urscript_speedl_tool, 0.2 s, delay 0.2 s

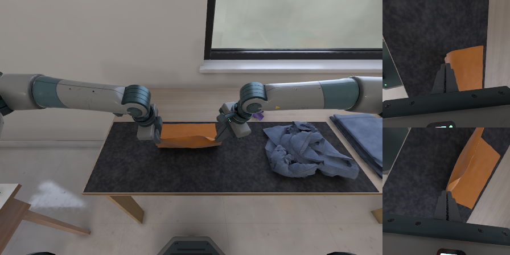R 116 536 403, -24 96 16, -34 -23 91, 2. L -141 537 396, 4 98 21, -1 -21 98, 2. Base. Head 0 49. Camera 659, 0 76 66, 100 0 0

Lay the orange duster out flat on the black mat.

speedl(in_tool([0.019, -0.086, 0.056, -0.05, -0.08, -0.17]), a=5) # right
rq_move(255) # right
speedl(in_tool([0.002, -0.093, 0.055, -0.08, 0.00, 0.00]), a=5) # left
rq_move(255) # left
set_base([0.000, 0.000, 0.00])
set_head([0.00, 0.00])
